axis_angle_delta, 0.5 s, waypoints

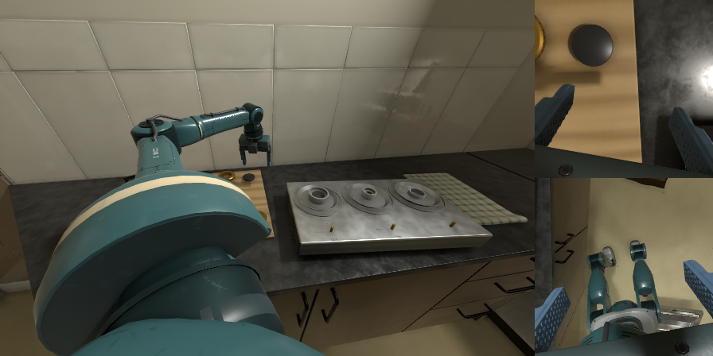R 403 -107 479, 0 0 -100, 0 -100 0, 110. L 356 661 131, 11 13 -98, 78 -62 1, 92. Base. Head 60 34. Camera 73 77 495, 41 72 -56, 87 -50 0

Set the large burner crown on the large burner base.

right position: 0.0 0.0 0.0
left position: -7.8 9.7 -2.5; rotation: 0.01 0.04 1.00 11.2
base: 0.0 0.0 0.0
